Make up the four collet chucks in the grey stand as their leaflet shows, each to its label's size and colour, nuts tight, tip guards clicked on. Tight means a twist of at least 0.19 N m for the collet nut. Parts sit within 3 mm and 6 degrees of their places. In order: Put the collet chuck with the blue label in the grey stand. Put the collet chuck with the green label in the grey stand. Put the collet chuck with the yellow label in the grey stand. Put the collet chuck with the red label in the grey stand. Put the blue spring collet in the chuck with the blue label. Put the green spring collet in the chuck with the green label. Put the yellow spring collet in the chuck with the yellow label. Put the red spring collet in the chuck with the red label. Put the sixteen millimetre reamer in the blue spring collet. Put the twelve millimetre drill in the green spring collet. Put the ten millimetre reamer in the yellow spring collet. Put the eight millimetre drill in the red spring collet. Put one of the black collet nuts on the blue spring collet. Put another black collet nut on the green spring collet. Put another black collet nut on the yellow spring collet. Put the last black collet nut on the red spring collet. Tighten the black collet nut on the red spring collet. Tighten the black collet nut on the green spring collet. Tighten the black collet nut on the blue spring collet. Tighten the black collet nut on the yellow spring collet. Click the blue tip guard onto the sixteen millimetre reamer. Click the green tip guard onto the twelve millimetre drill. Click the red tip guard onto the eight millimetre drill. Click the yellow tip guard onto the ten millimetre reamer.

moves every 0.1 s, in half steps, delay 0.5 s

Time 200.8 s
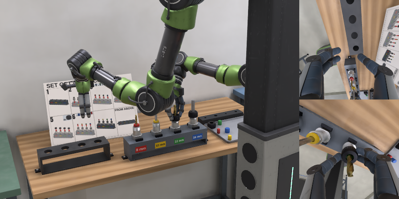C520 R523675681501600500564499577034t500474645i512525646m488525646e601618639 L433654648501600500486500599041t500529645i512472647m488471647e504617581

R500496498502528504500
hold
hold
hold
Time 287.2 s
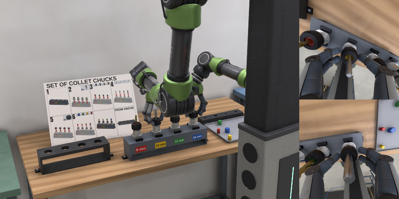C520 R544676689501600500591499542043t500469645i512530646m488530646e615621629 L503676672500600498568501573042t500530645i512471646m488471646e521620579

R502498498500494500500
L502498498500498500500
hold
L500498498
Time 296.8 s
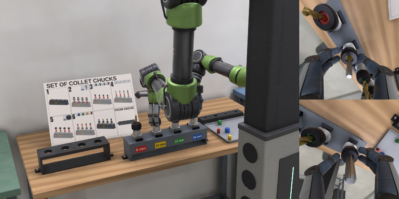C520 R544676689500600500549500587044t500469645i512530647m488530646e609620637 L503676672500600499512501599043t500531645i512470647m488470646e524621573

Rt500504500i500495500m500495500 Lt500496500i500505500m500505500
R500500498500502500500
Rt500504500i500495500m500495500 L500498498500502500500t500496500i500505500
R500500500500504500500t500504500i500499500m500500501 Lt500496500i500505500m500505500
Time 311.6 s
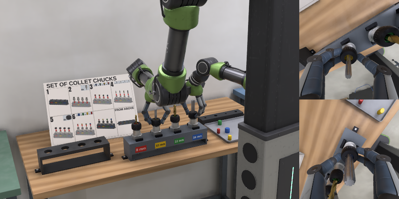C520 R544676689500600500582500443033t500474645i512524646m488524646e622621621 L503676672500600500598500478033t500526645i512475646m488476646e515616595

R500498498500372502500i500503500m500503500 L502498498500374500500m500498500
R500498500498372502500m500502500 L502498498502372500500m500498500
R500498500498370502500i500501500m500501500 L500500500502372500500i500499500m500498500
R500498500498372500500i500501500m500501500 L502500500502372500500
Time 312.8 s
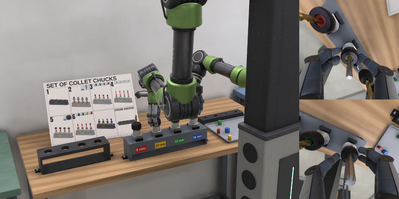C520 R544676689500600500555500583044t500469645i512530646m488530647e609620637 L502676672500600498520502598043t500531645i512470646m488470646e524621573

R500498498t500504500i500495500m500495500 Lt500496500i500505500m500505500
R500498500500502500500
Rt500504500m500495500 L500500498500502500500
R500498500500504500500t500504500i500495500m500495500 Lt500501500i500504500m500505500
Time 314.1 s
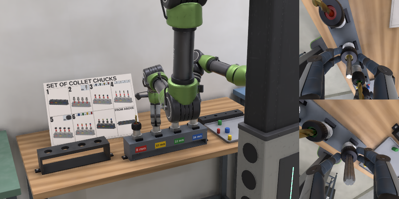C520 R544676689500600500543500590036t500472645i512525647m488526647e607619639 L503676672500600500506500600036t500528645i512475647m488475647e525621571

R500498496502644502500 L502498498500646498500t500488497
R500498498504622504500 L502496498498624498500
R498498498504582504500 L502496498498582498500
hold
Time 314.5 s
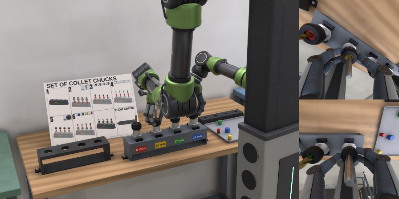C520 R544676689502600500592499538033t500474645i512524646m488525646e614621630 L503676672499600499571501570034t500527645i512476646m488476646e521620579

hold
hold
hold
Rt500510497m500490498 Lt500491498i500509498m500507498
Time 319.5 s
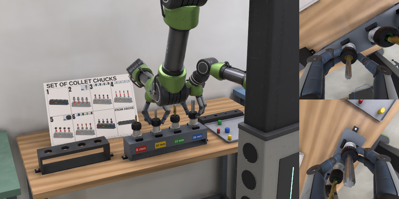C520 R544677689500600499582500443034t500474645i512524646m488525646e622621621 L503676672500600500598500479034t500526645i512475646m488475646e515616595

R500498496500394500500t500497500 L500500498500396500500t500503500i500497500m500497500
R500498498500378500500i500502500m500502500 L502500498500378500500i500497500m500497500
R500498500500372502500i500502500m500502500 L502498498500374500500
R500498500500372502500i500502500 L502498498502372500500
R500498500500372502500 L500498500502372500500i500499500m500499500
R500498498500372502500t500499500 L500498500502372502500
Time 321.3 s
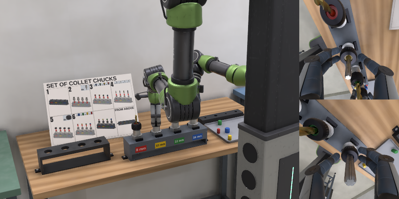C520 R544676689500600500536500593045t500468646i512530646m488530647e606619639 L503676673500600500498500600044t500531645i512470646m488470647e525621571

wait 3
Rt500503500i500498500m500497500 Lt500498500i500502500m500502500
R500500498500502500500t500506500i500495500m500495500 L502500496500502500500t500496500i500505500m500505500
Rm500495500 Lt500496500
R500498498500504500500t500506500i500495500m500495500 L502500496500504500500t500496500i500505500m500505500
Rt500500499i500495500m500495500 Lt500501500i500505500m500505500
R502498500500508500500t500505498i500497499m500497499 L500498498500508500500t500501500m500499500
R502500500500534500500t500513495i500492497m500491497 L500498500500532500500t500495499i500502499m500503499
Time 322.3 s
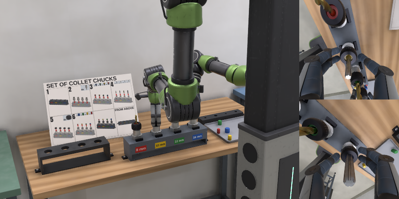C520 R544676689500600500536500593044t500469646i512530646m488530647e606619640 L503676673500600500498500600044t500531645i512470646m488470647e525621571

R500500498500562500500t500522493i500486496m500485495 L500498500500562500500t500486496i500507497m500509497
R500498498500586500500t500523492i500485496m500484495 L502500500500586500500t500480494i500513496m500515496
R500498498500592500500i500485496 L502498498502594500500t500485495i500510497m500512497
R502498500500582502500 L502498498502582498500t500483495i500511497m500513497
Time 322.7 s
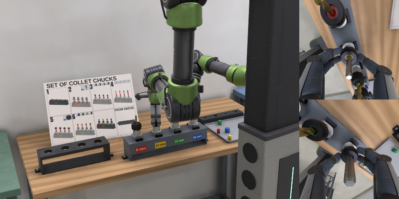C520 R544676689500600500537500593036t500473646i512526647m488526647e606619640 L503676672500600500500500600036t500528645i512475647m488474647e525621571

R502498500500568502500 L502498498502568498500
R502498498502556502500 L502498498500556498500
R500498498502550500500 L502498498500552500500m500513496
R500498498502548500500 L502498498500550500500
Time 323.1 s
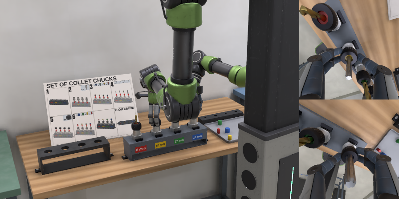C520 R544677689500600500560500580033t500475645i512525646m488525646e609620636 L503677672500600499526501597033t500527645i512476646m488475646e524621573

R500498498500548500500 L502498498500548500500
R502496498500548502500 L502498498500548498500
R500496498500548502500 L502498498500548498500
R500498498500548502500 L502498498500548500500
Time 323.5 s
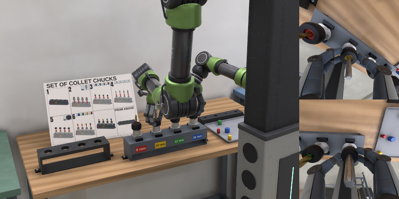C520 R544677689500600499588500548033t500475645i512525646m488525646e614621631 L503677672500600500563500577033t500526645i512476646m488475646e522620578

R500496498500548500500 L502498498500548500500
R502496498502548500500 L502498498500548500500
R502496498502548500500 L502498498500548498500
R500498498502548500500 L502498498500548498500
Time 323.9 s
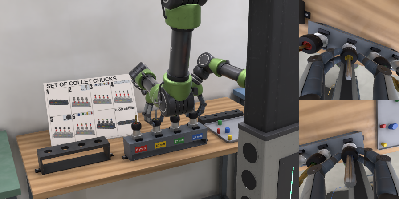C520 R544677689500600499597500522032t500475645i512525646m488525646e616621627 L503677672500600500582500557033t500526645i512476646m488475646e520620582

R500496498500550502500 L502498496500548500500
R500496498500550502500 L502498496500548500500
R500496498500548502500 L502498496500548500500
R500496498502538500500 L500498498500538498500
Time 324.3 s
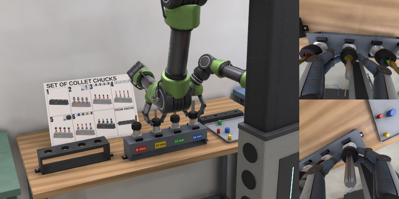C520 R544677689500600499600500496032t500475645i512525646m488525646e619621624 L503677672500600500594500533033t500526645i512476646m488475646e518619586

R500496498502530500500t500520493i500484495m500483494 L500498498500528498500
R500496498502522500500 L500498498500520500500i500513497m500514496
R500496498500520500500 L500498496500518500500
R500496498500518500500 L500498498500518500500
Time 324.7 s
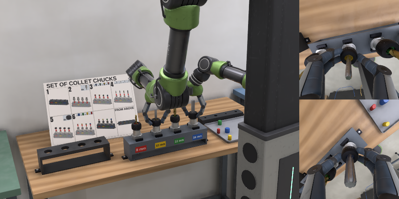C520 R544677689500600499595500469033t500475645i512525646m488525646e621621622 L503677672500600500600500507033t500526645i512476646m488475646e517617590

R500496498500516502500 L500498496500516500500t500482494i500513496m500515495
Lt500480493i500515495m500517495
hold
hold
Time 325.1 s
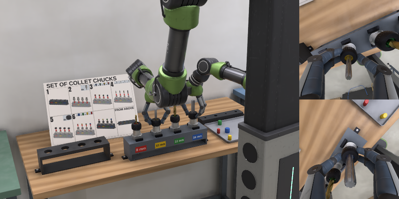C520 R544677690500600500588500452033t500475645i512525646m488525646e622621621 L503677672500600500599500488033t500526645i512476646m488475646e516616593

R500496496500502500500
hold
hold
hold
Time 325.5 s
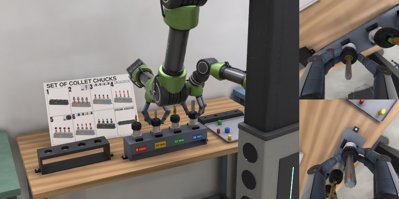C520 R544677690500600500583500444033t500475645i512525646m488525646e622621621 L503677672500600500598500480033t500526645i512476646m488475646e516616595

Rt500510497i500492498m500491498 Lt500490497i500508498m500508498
R500496496500494500500t500501500i500499500m500499500 L500498498500494500500t500501500i500501500m500501500
R500498496500460500500t500499500i500501500m500501500 L500498498500460500500t500501500i500499500m500499500
R500498496500420498500t500498500i500503500m500503500 L500498498500420500500t500502500i500497500m500497500
R502500496500386500500t500497500i500503500m500504500 L500498498500386500500t500503500i500496500m500497500
R500498498500374502500 L502498498500374498500
R500498500500402504500t500498500i500502500 L502498500502402498500m500498500
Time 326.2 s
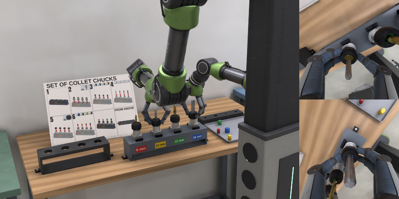C520 R544677690500600499583500444033t500475645i512525646m488525646e622621621 L503677672500600500598500479034t500526645i512476646m488475646e515616595

R498496502500442504500
R500498500 L502498500502478500500i500498500m500498500
Rt500499500i500501500 L502498498
Rt500499500
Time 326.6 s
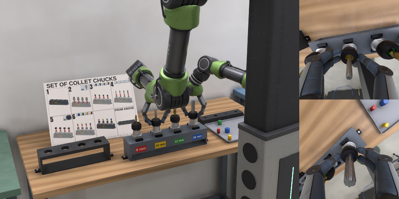C520 R544677689501600499599498484040t500471645i512528647m488529647e620621623 L503677672499600499597501523040t500530645i512473646m488472646e517618590

Rt500499500
Rt500504500i500495500m500495500 Lt500496500i500505500m500505500
hold
R502500498500502500500t500504500i500495500m500495500 L502500498500502500500m500505500
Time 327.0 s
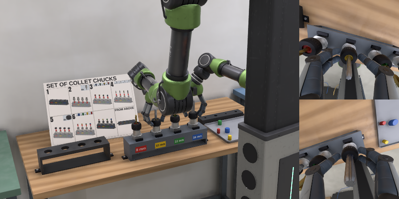C520 R544676689500600500598501518043t500470645i512530647m488530647e617621627 L503676673500600500584500554043t500531645i512471646m488470647e519619583

R502500498500504500500t500504500i500495500m500500499 Lt500496500i500504500m500505500
Rt500501500i500499500m500499500 L500500498500504500500t500501500i500500501m500501500
R502498498502504500500t500507498i500495498m500493498 Lt500494499i500506499m500505499
R502498498502508500500t500514496i500489497m500488497 L500498498500510500500t500486496i500512497m500511497
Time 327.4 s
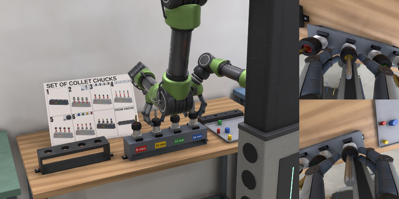C520 R544676689500600499598500518040t500471645i512528647m488528647e617621627 L503676672500600500584500554040t500529645i512472646m488472647e519620582

R500498498500522500500t500513496i500490497 L502498498500522500500t500479493i500517495m500516495
R500498498500534500500t500514495i500489497m500489497 L502498498500534500500
R500498498500542500500t500516495i500488497m500488497 L502498498500542500500t500479493i500517495m500517495
R502498498500544500500t500518494i500486496m500486496 L502498498502544500500
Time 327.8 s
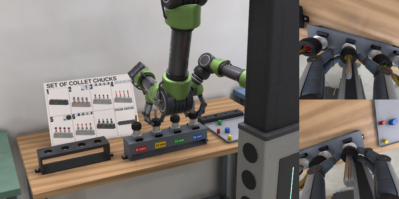C520 R544677689500600499599500517036t500473645i512526647m488527647e617621626 L503677672500600500585500552036t500528645i512474647m488474647e519619583

R502498498500546500500t500519493i500485495m500484495 L502498498502546500500
R500498498500498500500m500483495 L500498498500498500500i500517494
hold
hold
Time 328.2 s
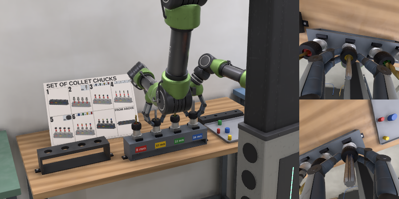C520 R544677689500600500600500505033t500475645i512524646m488525646e618621625 L503677672500600499591500542032t500525645i512476647m488476646e519619584

hold
hold
L502498498500512500500
L502498498500526500500
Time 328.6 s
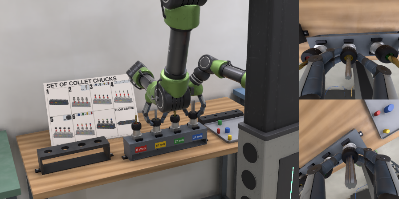C520 R544677690500600500600500491032t500475644i512523646m488526646e619621624 L503677672500600500596500529032t500525645i512476646m488476646e518618587

L502498498500536500500
L502498498500540500500
L502498496500542500500
L502498498500540500500
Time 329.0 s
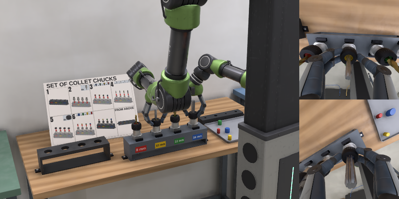C520 R544677690500600500600500497032t500475644i512524646m488526646e619621624 L503677672500600499594500534032t500525645i512476646m488476646e518619586

L500498498500498500500
hold
hold
hold
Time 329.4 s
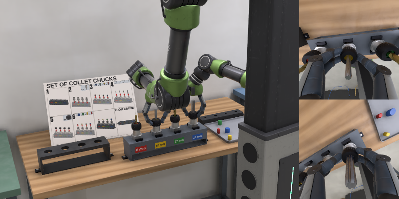C520 R544677690500600500600500497032t500475644i512524646m488526646e619621625 L503677672500600499599500517032t500525645i512476646m488476646e517618589

hold
Rt500517494i500487496m500484495 Lt500482494i500516495m500514496
Rt500508498i500494499m500493499 Lt500492497i500507498m500507498
Rt500499500i500501500m500501500 Lt500501500i500499500m500499500
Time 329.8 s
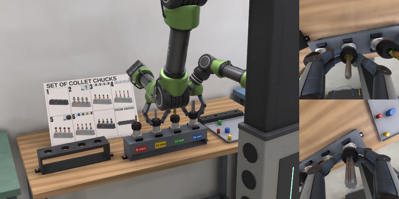C520 R544677690500600500600500497032t500475644i512524646m488526646e619621625 L503677672500600499599501514032t500525645i512476646m488477646e517618589

Rt500498500i500502500m500502500 Lt500502500i500498500m500498500
Rt500497500i500503500m500503500 Lt500502500i500497500m500497500
Rt500497500i500503500m500503500 Lt500503500i500496500m500496500
Rt500494500i500507500m500505500 Lt500507500i500493500m500492500
Ri500507500
Rt500496501i500504500 Lt500504501
Rt500497501 Lm500498500
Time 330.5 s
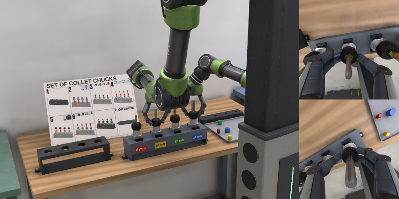C520 R544676690500600500600500497036t500473645i512526646m488528647e619621625 L503677672500600499599500515036t500528645i512474646m488475646e517618589

hold
L502498498
R502496500 L502496498
R502478498500502500500 L502476498500496500500
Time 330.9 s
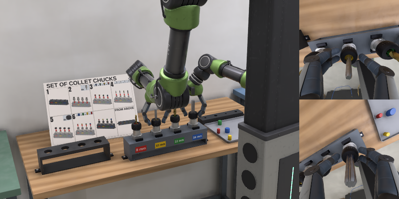C520 R544677689500600500600500497047t500468645i512532646m488532647e619621625 L503677672500600499599500515048t500533645i512468646m488468647e517618589

R500452498500504500500 L502448498500490500500
R500422498500508500500 L500414498502478500500
R502398498500512500500 L500390498502468500500
R506396500500516500500 L484390490500458500500
R512410504500518500500 L460408483500454500500
R530442515500518500500 L423436472500452500500
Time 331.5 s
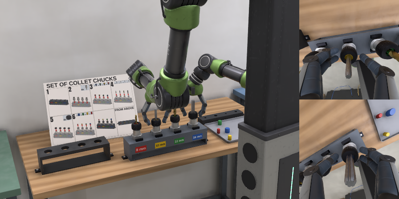C520 R544676690500600500600500497050t500466646i512533646m488533647e619621625 L503676672500600499599500515051t500535646i512467646m488467647e517618589

R555476529500518500500 L393458463500454500500
R579510542500518500500 L371476455500454500500
R597534551500516500500 L363488452500454500500
R603552555500516498500 L361496450500452500500
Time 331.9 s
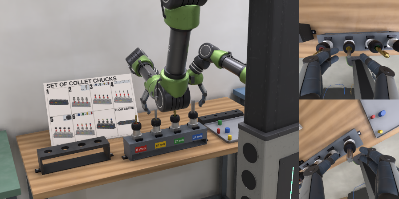C520 R544662690500600500600500491050t500465646i512533646m488533647e618621625 L503661672500600500595500530051t500535646i512467646m488467647e517618587

R605564555502516498500 L361502450500452500500
R601574553502516498500 L359506452500450502500
R597580549502514500500 L359508452500450502500
R591588548502514500500 L359508452500452502500
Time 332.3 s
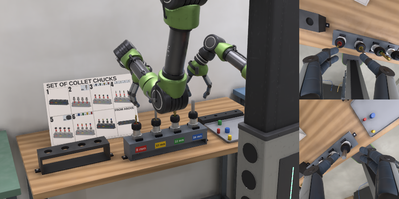C520 R551656694500600500598500481050t500465646i512533646m488533647e619621624 L488652667500600500584500554051t500535646i512467646m488467647e515618585

R585596544500516500500 L361508452500454502500
R573606538500518498500 L373506455500462502500
R559612530502518498500 L393502461500470502500
R541608521502516498500 L427500472500482502500
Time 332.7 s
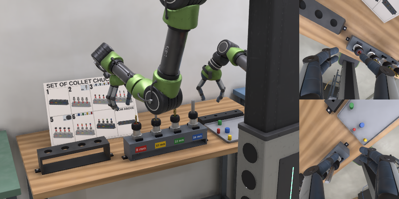C520 R567665703500600499596500472050t500465646i512533646m488533647e621621621 L465652659501600500567499574051t500535646i512467646m488467647e509618584

R524594509502512498500 L462500483
R512566504 L486498492
hold
hold
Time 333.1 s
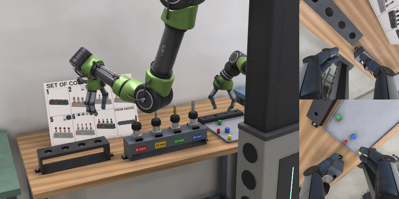C520 R581680711499600499593500464050t500465646i512533646m488533647e621621622 L442654652501600501545499589051t500535646i512467646m488467647e501616584

R502502498 L502498500
hold
hold
hold
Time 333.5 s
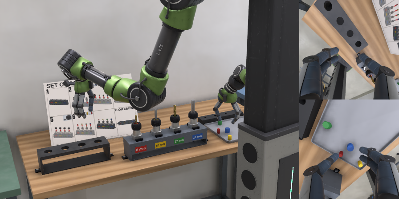C520 R586696713500600499590500457050t500465646i512533646m488533647e620621624 L433654649500600501538499592051t500535646i512467646m488467647e497614585

hold
L504498500
hold
hold
hold
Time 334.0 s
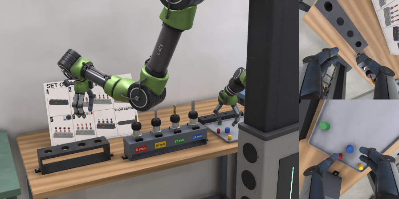C520 R586698713500600500590500457050t500465646i512533646m488533647e620621624 L433654649500600501538499592051t500535646i512467646m488467647e496614585

R502516500t500502500i500499500m500498500
R504532500500500502500t500510500i500490500m500490500
R504544500t500503500i500498500m500498500
R502542500t500510498i500492499m500492499
R502530498t500505500i500495500m500495500
Ri500496500
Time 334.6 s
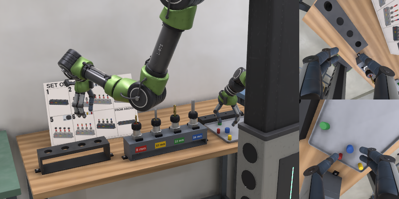C520 R586698713500600500590500457050t500465646i512533646m488533647e620621624 L433654649500600501538499592051t500535646i512467646m488467647e497614585

Rt500500501i500500501m500500501
Rt500508498i500494499m500494499
Rt500501500i500498500m500498500
Rt500506499i500495499m500495499
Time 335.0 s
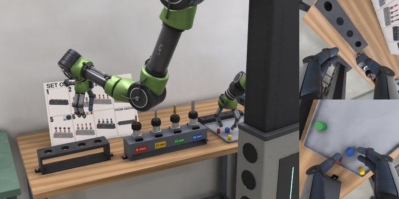C520 R586704714500600500590500457039t500472645i512528646m488528647e620621626 L433654649500600501538499592051t500535646i512467646m488467647e497614585

Rt500503501i500496500m500496500
Rm500496500
Rt500503501i500497501m500496501
Rt500505500i500496500m500496500
